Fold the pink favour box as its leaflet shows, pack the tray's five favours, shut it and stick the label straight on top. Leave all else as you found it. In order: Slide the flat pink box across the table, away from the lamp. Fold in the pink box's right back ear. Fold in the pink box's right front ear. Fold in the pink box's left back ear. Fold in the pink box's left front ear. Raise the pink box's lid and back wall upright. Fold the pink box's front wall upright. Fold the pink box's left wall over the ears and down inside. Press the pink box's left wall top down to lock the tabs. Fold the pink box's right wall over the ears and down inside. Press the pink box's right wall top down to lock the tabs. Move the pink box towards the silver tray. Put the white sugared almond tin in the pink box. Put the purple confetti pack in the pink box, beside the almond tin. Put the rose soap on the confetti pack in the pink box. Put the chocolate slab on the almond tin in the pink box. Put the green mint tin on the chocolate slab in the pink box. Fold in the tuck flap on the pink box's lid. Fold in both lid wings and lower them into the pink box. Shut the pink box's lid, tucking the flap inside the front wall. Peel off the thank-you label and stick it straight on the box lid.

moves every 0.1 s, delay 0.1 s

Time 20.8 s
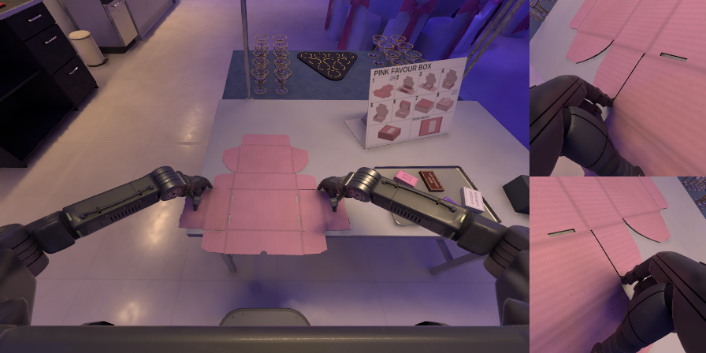C553 R553658337504600492463509592059t513489603i513586605m505536563r491534555l482533551e611590267 L446658338496600491464491407062t513511603i512409603m505464563r492466555l482468550e389590267 E500553

Ri503500500 Li503504502
Ri502502500 Li503504502
Ri502502500 L501501497
Ri502503499 Li503505502
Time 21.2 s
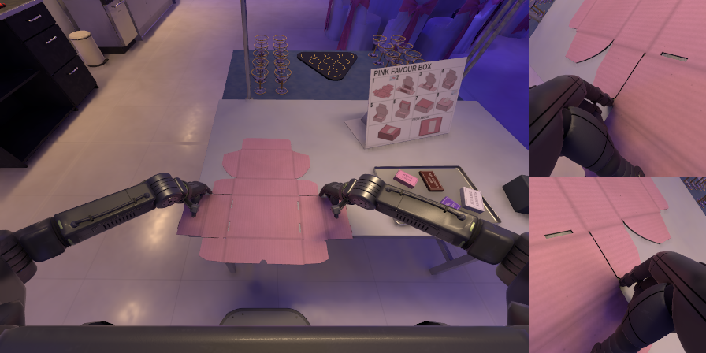C553 R553658335503600491463510592059t513489603i513585605m505536563r491534555l482533551e611590266 L446658336496600491463490408062t513511603i513410603m505464563r492466555l482468550e388590267 E500553

Ri502503499 B497500500
B489499500
Ri502502500 B484498500
Li504507503 B487498500
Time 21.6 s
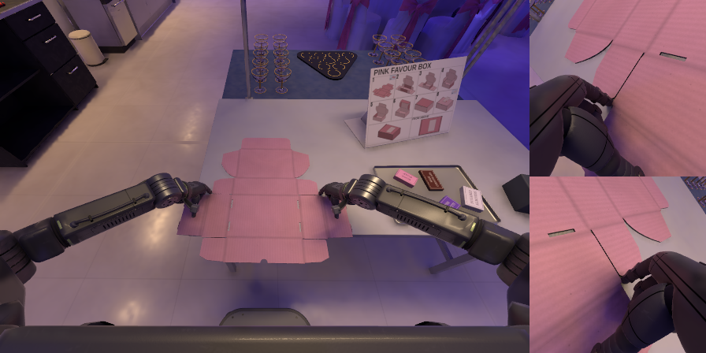C553 R553658334503600491463510592062t513489603i512591603m505536563r491534555l482533551e612590264 L446658335497600491463490408062t513511603i512408603m505464563r492466555l482468550e388590264 E500553

Li504507503
Ri503499501
hold
Li502500500
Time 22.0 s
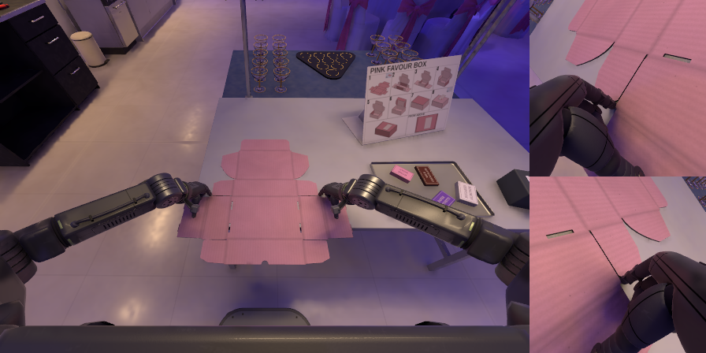C553 R553658335503599491463510592059t513489603i513586605m505536563r491534555l482533551e611590267 L446658336497600491463490408058t513511603i514417606m505464563r492466555l482468550e388590267 E500553

Li502497499
Ri502504499 Li501495499
Ri502504499 Li501494498
Ri502505498 Li501493498
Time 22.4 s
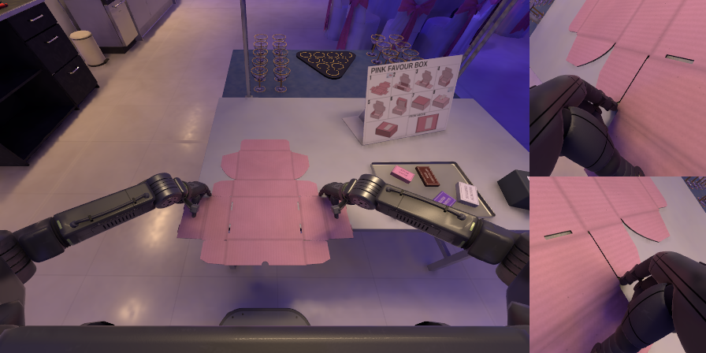C553 R553658335503600491463510592059t513489603i513586605m505536563r491534555l482533551e611590267 L446658336497600491463491408058t513511603i514417606m505464563r492466555l482468550e388590267 E500553

Li501493498
Ri502505498 Li501493498
Ri502506498 Li501493498
Ri501507497
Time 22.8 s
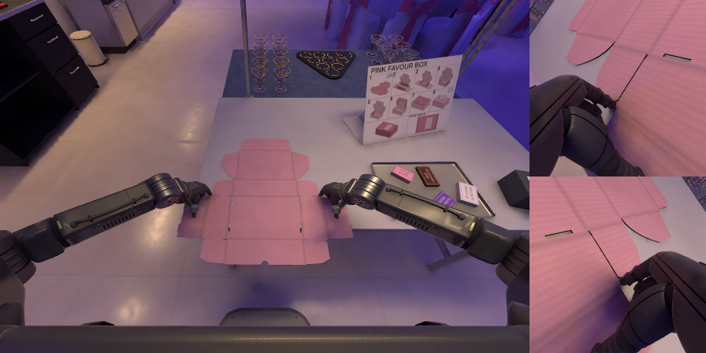C553 R553658335503600491463510592059t513489603i513586605m505536563r491534555l482533551e611590267 L446658336497600491463490408060t513511603i513414605m505464563r492466555l482468550e388590267 E500553

Ri501508497 Li501494498
Li501494498
R500496500 L500494501
R501490501i502506498 L500485502500500500500
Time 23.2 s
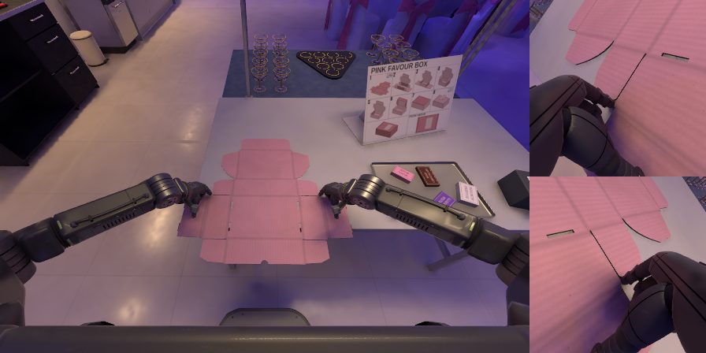C553 R553658335503599491463510592060t513489603i512589604m505536563r491534555l482533551e611590267 L446658335497600491463490408060t513511603i513412604m505464563r492466555l482468550e388590267 E500553

R503485505501499500500 L510478498503500499500i502495498
R505483508502498501500 L524476491507499498500i502497499
R509483514506494504500i502502500 L539478484510498497500
R513484522509490507500i502500500 L548481481512497496500i502500500
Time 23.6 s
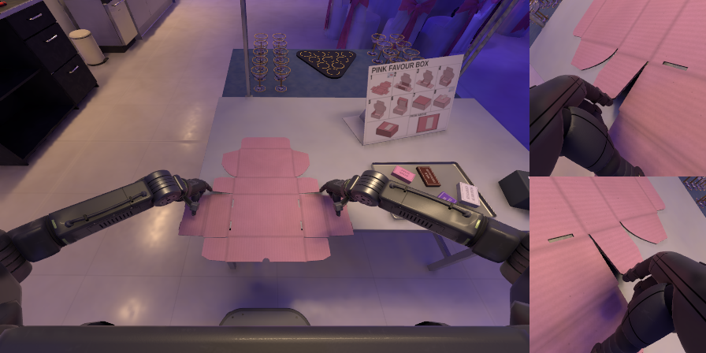C553 R554654336503600491462509592063t513489603i513594602m505536563r491534555l482533551e613587266 L450652334498600495464494407063t513511603i513407602m505464563r492466555l482468550e388590266 E500553

R517484529512487509500i499496501 L552482481514497495500i499503501
R517485534514486510500 L554484480514497495500i499504501
R518484535515486510500i499499500 L556489479515497494500
R518484536515486510500 L557495479515496494500e532536498
